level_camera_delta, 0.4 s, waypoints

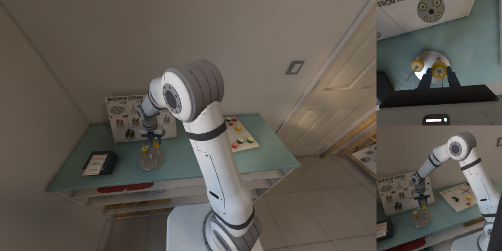R -186 563 452, 0 100 0, 100 0 -2, 36. Base. Camera 671, 0 69 73, 100 0 0

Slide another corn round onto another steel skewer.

R500546500500500500465 B500500500
